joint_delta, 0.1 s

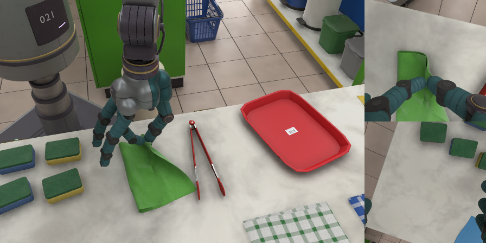R joints 43 26 3 97 -23 46 -96, 523 -663 276, 0 0 -100, 34 94 0, 202, tips 0 -119 232, 37 116 235, 0 116 235, -37 116 235. L joints -10 75 19 81 -52 46 -62, 672 -174 65, -3 -4 -100, 54 84 -5, 0, tips 0 17 232, 37 -124 232, 0 -10 235, -37 -124 232. Torso joints 236. Camera 1102 -657 797, -37 58 -72, 85 53 0

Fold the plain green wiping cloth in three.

Rt500500500i500500500m500500500r500500500 L506506513498492507445500t500474488i500500500m500538478r500500500
